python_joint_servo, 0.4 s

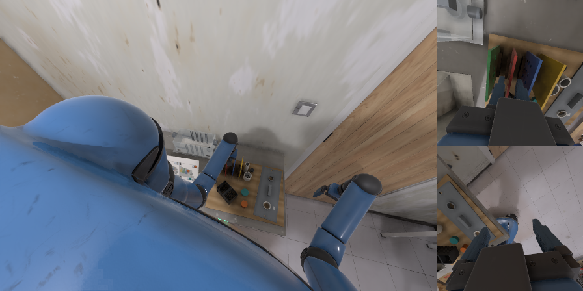R joints 4 20 92 0 -112 -4, 547 -251 216, 0 0 -100, 0 -100 0, 94. L joints 8 7 94 0 -101 17, 474 273 129, 0 0 -100, 42 -91 0, 25. Torso joints 840. Base. Head 38 55. Camera 87 44 936, 45 35 -82, 62 -79 0
right.servo_j([0.076, 0.351, 1.598, 0.000, -1.949, -0.076])
right.gripper.move(0.094)
left.servo_j([0.142, 0.119, 1.642, -0.004, -1.764, 0.291])
left.gripper.move(0.025)
torso.move(0.840)
base.move(0.000, 0.000, 0.000)
head.move(0.663, 0.960)

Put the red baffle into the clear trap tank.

left.servo_j([0.142, 0.119, 1.611, -0.004, -1.731, 0.291])
base.move(0.000, 0.000, -0.001)
